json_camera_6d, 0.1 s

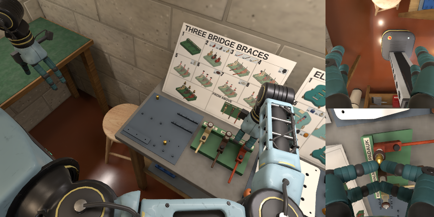R 275 103 685, -2 59 81, -62 62 -48, 1, tips 19 -9 109, 19 9 109, -19 6 107, -19 -6 107. L -404 -112 695, -2 59 81, 86 43 -29, 112, tips 19 66 131, 19 -66 131, -19 -66 131, -19 66 131. Base. Camera 1553, 2 -59 -81
{"right": {"position": [0.275, 0.103, 0.685], "rotation": [0.785, 0.510, -0.351, -0.618, 0.624, -0.477], "gripper": 0.001, "thumb": [0.019, -0.009, 0.109], "index": [0.019, 0.009, 0.109], "middle": [-0.019, 0.006, 0.107], "ring": [-0.019, -0.006, 0.107]}, "left": {"position": [-0.404, -0.112, 0.695], "rotation": [0.517, -0.684, 0.515, 0.856, 0.430, -0.288], "gripper": 0.112, "thumb": [0.019, 0.066, 0.131], "index": [0.019, -0.066, 0.131], "middle": [-0.019, -0.066, 0.131], "ring": [-0.019, 0.066, 0.131]}, "base": [0.000, 0.000, 0.000]}

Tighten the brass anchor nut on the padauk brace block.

{"right": {"position": [0.276, 0.102, 0.687], "rotation": [0.729, 0.562, -0.391, -0.685, 0.577, -0.446], "gripper": 0.000, "thumb": [0.019, -0.001, 0.104], "index": [0.019, -0.002, 0.101], "middle": [-0.019, -0.002, 0.101], "ring": [-0.019, 0.002, 0.101]}, "left": {"position": [-0.404, -0.112, 0.695], "rotation": [0.517, -0.684, 0.514, 0.856, 0.430, -0.288], "gripper": 0.112, "thumb": [0.019, 0.066, 0.131], "index": [0.019, -0.066, 0.131], "middle": [-0.019, -0.066, 0.131], "ring": [-0.019, 0.066, 0.131]}, "base": [0.000, 0.000, 0.000]}
